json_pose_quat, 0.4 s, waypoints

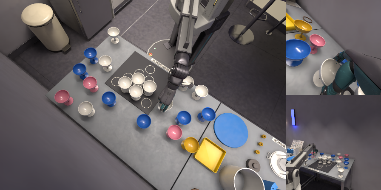R 650 592 138, 0 1 -100, 86 51 1, 82, tips 15 -1 122, 24 97 121, 6 95 123, -8 29 71, -16 30 61. Base. Camera 940 718 981, -22 -27 -94, -85 52 5
{"arm": {"position": [0.650, 0.592, 0.138], "rotation": [0.002, -0.495, -0.869, -0.005], "gripper": 0.082, "thumb": [0.015, -0.001, 0.122], "index": [0.024, 0.097, 0.121], "middle": [0.006, 0.095, 0.123], "ring": [-0.008, 0.029, 0.071], "little": [-0.016, 0.030, 0.061]}, "base": [0.000, 0.000, 0.000]}

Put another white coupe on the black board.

{"arm": {"position": [0.695, 0.540, 0.144], "rotation": [0.006, -0.603, -0.798, -0.009], "gripper": 0.067, "thumb": [0.015, 0.009, 0.123], "index": [0.024, 0.094, 0.122], "middle": [0.006, 0.090, 0.123], "ring": [-0.008, 0.028, 0.066], "little": [-0.016, 0.030, 0.059]}}
